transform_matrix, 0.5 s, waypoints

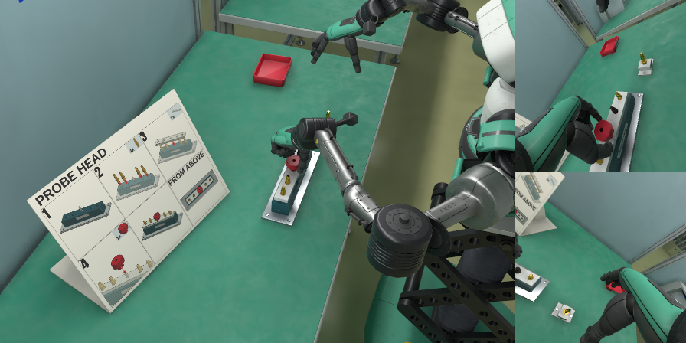R 486 -104 220, 0 0 -100, 100 0 0, 96, tips 15 -12 123, 21 106 124, 4 106 125, -13 107 122, -28 104 102. L 501 149 88, 0 -2 -100, -78 63 -1, 27, tips 15 -18 125, 15 -76 126, 6 -43 74, -10 -40 66, -22 -39 60. Base. Camera 203 1074 1036, 28 -64 -71, -92 -40 0
right matrix: 0.000 1.000 0.000 0.486 1.000 0.000 0.000 -0.104 0.000 0.000 -1.000 0.220; gripper: 0.096; thumb: 0.015 -0.012 0.123; index: 0.021 0.106 0.124; middle: 0.004 0.106 0.125; ring: -0.013 0.107 0.122; little: -0.028 0.104 0.102
left matrix: -0.632 -0.775 0.003 0.501 -0.775 0.632 -0.015 0.149 0.010 -0.012 -1.000 0.088; gripper: 0.027; thumb: 0.015 -0.018 0.125; index: 0.015 -0.076 0.126; middle: 0.006 -0.043 0.074; ring: -0.010 -0.040 0.066; little: -0.022 -0.039 0.060
base: 0.000 0.000 0.000

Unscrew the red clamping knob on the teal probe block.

left matrix: -0.958 -0.286 0.002 0.501 -0.286 0.958 -0.010 0.148 0.001 -0.010 -1.000 0.088; index: 0.015 -0.075 0.126; middle: 0.006 -0.044 0.073; little: -0.022 -0.040 0.059
